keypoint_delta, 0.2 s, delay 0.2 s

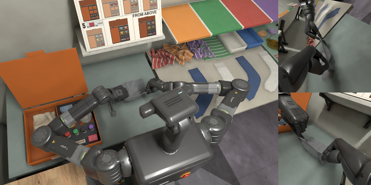R 118 1000 603, -39 92 -3, -63 -25 73, 0, tips 14 41 126, 17 53 126, 6 45 63, -10 43 56, -22 42 51. L -34 1000 548, -6 96 26, -90 6 -44, 0, tips 15 -37 123, 17 -52 125, 7 -45 63, -10 -43 56, -22 -42 51. Base. Camera 1901, 6 86 51, 100 -7 0

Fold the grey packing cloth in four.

R502525483518503476510505482t503518494i502483493m500500500r500500500l500500500 L505524483508505479508506479t501491497i501508497m500500500r500500500l501500500 B500500500
